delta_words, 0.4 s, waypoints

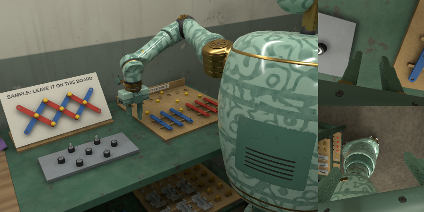R 705 296 909, 0 100 0, 82 0 -57, 110. L -109 543 1058, -1 100 0, 83 1 55, 32. Base. Camera 628, -1 42 91, 100 3 0

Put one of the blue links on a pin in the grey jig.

R right 0 tipaway 0 L right 80 down 7 away 83 tipaway 0 B500500500
